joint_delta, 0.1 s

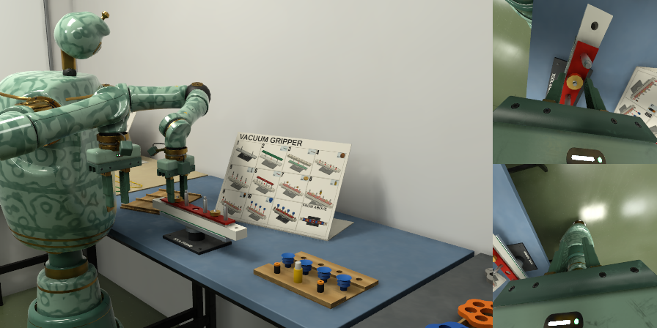R joints 101 87 -82 141 -121 121 -127, 290 -337 230, 0 0 -100, -65 -76 0, 28. L joints 98 25 -104 124 112 -93 91, 334 68 117, -1 1 -100, 59 80 0, 37. Torso joints 356. Base. Camera 689 -1479 586, -9 97 -23, 100 9 -1

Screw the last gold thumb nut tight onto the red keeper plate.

L501499500499501501503500 B500500500
